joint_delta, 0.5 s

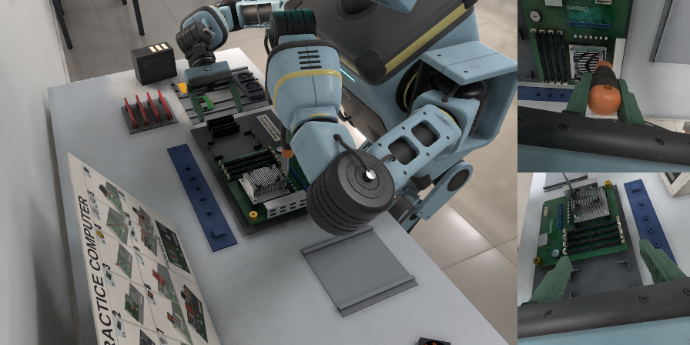R joints 79 65 -49 129 -69 56 -41, 397 -137 130, 0 82 -57, 100 1 0, 90. L joints 121 28 -63 130 108 -110 -83, 330 102 210, 1 0 -100, 16 99 0, 31. Torso joints 358. Base. Camera 659 735 732, -29 -69 -66, -92 40 -2

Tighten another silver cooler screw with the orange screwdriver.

R500499500499500500500500 L461481533499486463181469 B500500500
